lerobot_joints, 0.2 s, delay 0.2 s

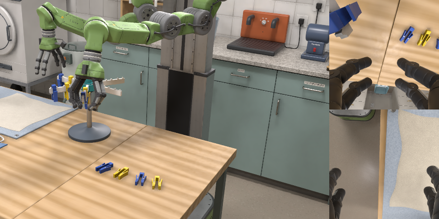R joints 46 -21 67 67 118 151 67, 346 -473 164, 0 0 -100, 100 7 0, 126, tips 18 -74 147, 18 74 147, -18 74 147, -18 -74 147. L joints -20 37 41 21 20 -97 -30, 713 11 212, 34 6 -94, -18 98 0, 38, tips 18 27 147, 18 -27 147, -18 -27 146, -18 26 146. Torso joints 847. Base. Camera 1740 828 741, -83 -42 -38, -47 88 5
{"right_j1.pos": 46.3, "right_j2.pos": -20.8, "right_j3.pos": 67.3, "right_j4.pos": 67.4, "right_j5.pos": 117.6, "right_j6.pos": 150.9, "right_j7.pos": 67.1, "right_grip.pos": 100, "right_thumb_x.pos": 18.4, "right_thumb_y.pos": -73.8, "right_thumb_z.pos": 146.7, "right_index_x.pos": 18.4, "right_index_y.pos": 73.7, "right_index_z.pos": 146.7, "right_middle_x.pos": -18.4, "right_middle_y.pos": 73.7, "right_middle_z.pos": 146.7, "right_ring_x.pos": -18.4, "right_ring_y.pos": -73.7, "right_ring_z.pos": 146.7, "left_j1.pos": -20.1, "left_j2.pos": 36.8, "left_j3.pos": 40.8, "left_j4.pos": 21.3, "left_j5.pos": 19.7, "left_j6.pos": -97.4, "left_j7.pos": -30.0, "left_grip.pos": 30, "left_thumb_x.pos": 18.1, "left_thumb_y.pos": 27.0, "left_thumb_z.pos": 146.9, "left_index_x.pos": 18.4, "left_index_y.pos": -27.0, "left_index_z.pos": 146.6, "left_middle_x.pos": -18.4, "left_middle_y.pos": -27.2, "left_middle_z.pos": 146.4, "left_ring_x.pos": -18.4, "left_ring_y.pos": 26.3, "left_ring_z.pos": 146.2, "t1.pos": 847.5, "forward.pos": 0.0, "left.pos": 0.0, "turn_left.pos": 0.0}

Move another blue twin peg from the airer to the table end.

{"right_j1.pos": 46.3, "right_j2.pos": -21.0, "right_j3.pos": 67.7, "right_j4.pos": 67.3, "right_j5.pos": 117.4, "right_j6.pos": 151.2, "right_j7.pos": 66.9, "right_grip.pos": 100, "right_thumb_x.pos": 18.4, "right_thumb_y.pos": -73.8, "right_thumb_z.pos": 146.7, "right_index_x.pos": 18.4, "right_index_y.pos": 73.6, "right_index_z.pos": 146.7, "right_middle_x.pos": -18.4, "right_middle_y.pos": 73.6, "right_middle_z.pos": 146.7, "right_ring_x.pos": -18.4, "right_ring_y.pos": -73.6, "right_ring_z.pos": 146.7, "left_j1.pos": -24.3, "left_j2.pos": 48.4, "left_j3.pos": 36.5, "left_j4.pos": 15.7, "left_j5.pos": 28.7, "left_j6.pos": -113.6, "left_j7.pos": -4.1, "left_grip.pos": 30, "left_thumb_x.pos": 18.1, "left_thumb_y.pos": 26.8, "left_thumb_z.pos": 146.7, "left_index_x.pos": 18.4, "left_index_y.pos": -26.7, "left_index_z.pos": 146.5, "left_middle_x.pos": -18.4, "left_middle_y.pos": -27.4, "left_middle_z.pos": 146.3, "left_ring_x.pos": -18.4, "left_ring_y.pos": 27.3, "left_ring_z.pos": 146.2, "t1.pos": 846.4, "forward.pos": -0.2, "left.pos": -0.2, "turn_left.pos": 0.0}
